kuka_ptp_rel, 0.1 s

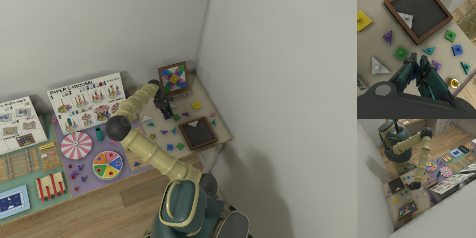R joints 124 -10 -62 111 30 -68 110, 467 -582 884, -50 1 -87, 1 100 0, 10. Torso joints 480. Base. Camera 63 311 2452, 18 -49 -85, -87 -49 10

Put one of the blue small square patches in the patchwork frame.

PTP_REL {A1 0.69, A2 -0.04, A3 -0.49, A4 2.31, A5 -0.90, A6 1.94, A7 -1.94}
GRIP(0.0)
